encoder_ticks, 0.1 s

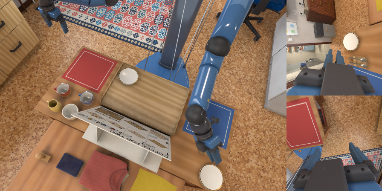R joints 49 29 83 0 -112 -49, 420 -601 178, 0 0 -100, 0 -100 0, 94. L joints 1 39 52 -50 -67 -19, 743 382 198, 40 71 -58, -28 -51 -82, 15. Torso joints 704. Base. Camera 937 87 926, -41 -11 -91, -40 91 7
2601,2373,2996,2048,775,1495,94,2056,2492,2638,1474,1289,1833,15,704,0,0,2048

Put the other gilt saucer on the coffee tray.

2600,2375,2998,2048,771,1496,94,2056,2492,2644,1476,1285,1828,15,695,0,0,2048
